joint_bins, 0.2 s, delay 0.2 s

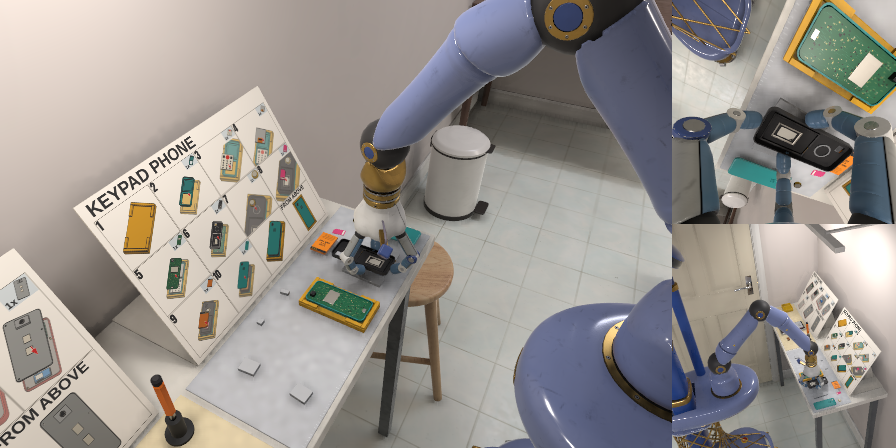R joints 1 37 -9 108 10 35 -16, 502 -66 838, 0 0 -100, 100 -1 0, 53, tips 0 -35 138, 30 17 138, -30 17 137. Torso joints 524. Base. Camera 264 512 1467, 37 -66 -65, -88 -48 -1

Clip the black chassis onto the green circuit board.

121 127 128 129 128 127 135 68 128 128 128 128 128 128 128 128 128 128 128 128 128
